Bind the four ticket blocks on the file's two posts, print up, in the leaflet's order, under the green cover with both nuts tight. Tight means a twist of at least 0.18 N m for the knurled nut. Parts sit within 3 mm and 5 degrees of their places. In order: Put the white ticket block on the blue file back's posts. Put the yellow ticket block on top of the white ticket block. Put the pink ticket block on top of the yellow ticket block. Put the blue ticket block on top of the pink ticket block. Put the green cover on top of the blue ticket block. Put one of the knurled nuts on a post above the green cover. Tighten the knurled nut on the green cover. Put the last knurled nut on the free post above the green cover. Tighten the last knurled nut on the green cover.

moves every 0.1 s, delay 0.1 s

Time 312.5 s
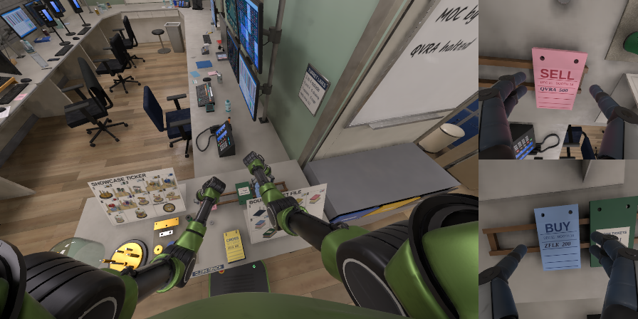C554 R534727364505597478402500478098t500442645i512557647m488557647e538645293 L450731339497599513402500478098t500559646i512443647m488443647e448656256

L498517509482500496500
L498514507487500497500
L498510505
L499506502
hold
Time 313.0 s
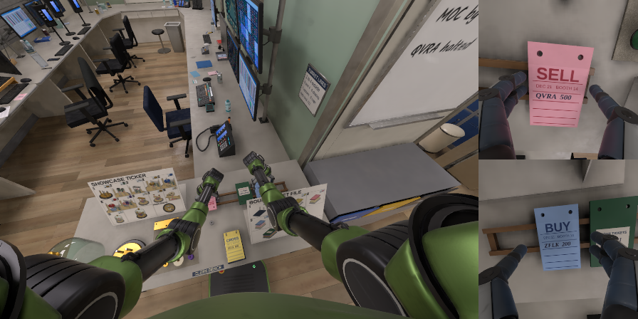C554 R534727363505597478402500478098t500442645i512557647m488557647e538645293 L449739342502599488402500478098t500559646i512443647m488443647e450649275

hold
hold
hold
hold
Lt500496500i500505500m500504500
hold
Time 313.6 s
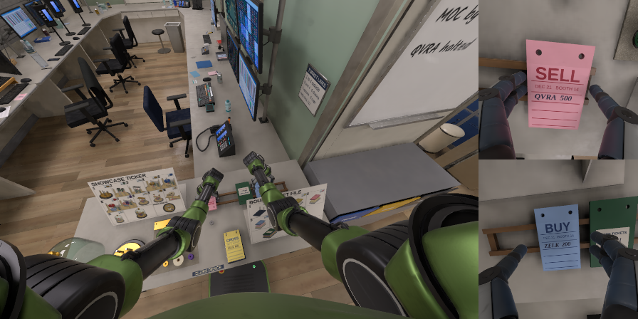C554 R534727363505597478402500479098t500442645i512557647m488557647e538645293 L449740343503599487402500478098t500559646i512443647m488443647e450649276

Lt500496500m500504500
Lt500496500i500505500m500504500
Lt500496500i500505500m500505500
Lt500496500i500505500
Lt500499500i500500499m500505500
